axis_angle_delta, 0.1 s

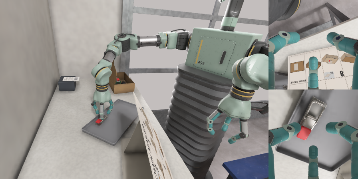R 555 -300 58, -1 0 -100, -43 90 0, 48, tips 0 -32 146, 28 16 147, -28 16 147. L 367 211 201, 0 -1 -100, 35 94 -1, 52, tips 0 34 147, 30 -17 147, -30 -17 147. Base. Camera 895 287 549, -62 -65 -44, -75 66 8

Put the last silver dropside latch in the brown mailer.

right position: 0.3 0.2 -1.3; rotation: -0.12 -0.83 0.54 0.8; gripper: 4.9; thumb: 0.0 0.0 0.0; index: 0.0 0.0 0.0; middle: 0.0 0.0 0.0
left gripper: 5.3; thumb: 0.0 0.0 0.0; index: 0.0 0.0 0.0; middle: 0.0 0.0 0.0
base: 0.0 0.0 0.0
